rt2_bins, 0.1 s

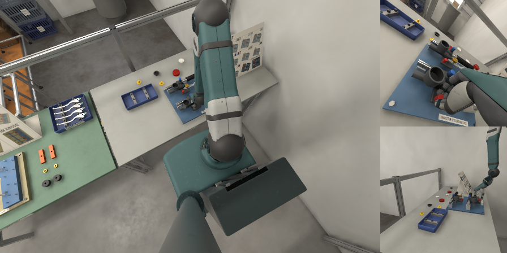R 412 -78 89, -15 4 -99, 95 -26 -16, 8, tips 16 35 124, 24 59 126, 6 58 125. Base. Head -25 68. Camera -9 149 934, 34 -16 -93, -42 -91 0

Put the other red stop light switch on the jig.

0 128 128 127 128 128 128 255 127 127 128 128 128 128 127 128 128 128 128 128 128 128
